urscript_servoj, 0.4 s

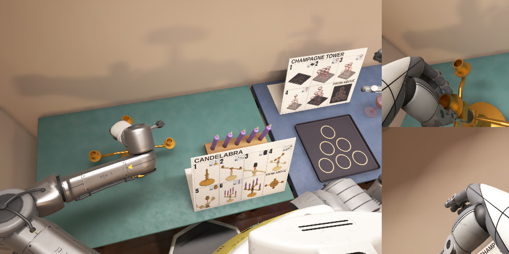R joints -17 37 79 116 -84 62 -138, 316 -593 558, 86 50 -12, 51 -80 30, 104, tips 9 -10 133, 25 112 135, 7 113 135, -11 113 131. L joints 76 52 -88 127 42 -89 117, 598 128 254, 0 -2 -100, -94 -33 1, 26, tips 15 -29 134, 26 -71 136, 7 -70 135, -11 -44 70. Torso joints 857. Base. Camera 185 170 1123, 36 -28 -89, -50 -86 7
servoj([-0.3010, 0.6404, 1.3867, 2.0310, -1.4581, 1.0744, -2.4039]) # right
rq_move(0) # right
set_thumb([0.009, -0.010, 0.133]) # right
set_index([0.025, 0.112, 0.135]) # right
set_middle([0.007, 0.113, 0.135]) # right
set_ring([-0.011, 0.113, 0.131]) # right
servoj([1.3225, 0.9039, -1.5446, 2.2128, 0.7323, -1.5511, 2.0395]) # left
rq_move(192) # left
set_thumb([0.015, -0.029, 0.134]) # left
set_index([0.026, -0.071, 0.136]) # left
set_middle([0.007, -0.070, 0.135]) # left
set_ring([-0.011, -0.044, 0.070]) # left
set_torso([0.857])
set_base([0.000, 0.000, 0.0000])

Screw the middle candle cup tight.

servoj([-0.3017, 0.6375, 1.3881, 2.0353, -1.4568, 1.0745, -2.4035]) # right
servoj([1.3244, 0.8384, -1.5163, 2.1815, 0.8088, -1.7118, 2.2010]) # left
rq_move(237) # left
set_thumb([0.016, -0.040, 0.132]) # left
set_index([0.025, -0.065, 0.134]) # left
set_middle([0.007, -0.065, 0.133]) # left
set_ring([-0.011, -0.044, 0.068]) # left
set_base([0.000, 0.000, 0.0002])
